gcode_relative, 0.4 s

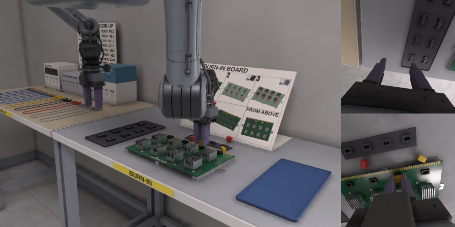R 378 -56 44, 0 0 -100, 0 -100 0, 19. L 239 371 123, 0 0 -100, 0 -100 0, 60. Base. Camera -408 -631 403, 71 65 -26, 68 -74 1

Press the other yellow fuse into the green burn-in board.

T1 G91 G1 X-0.1 Y-0.3 Z0.7 A0.0 B0.0 C0.0 S31.9
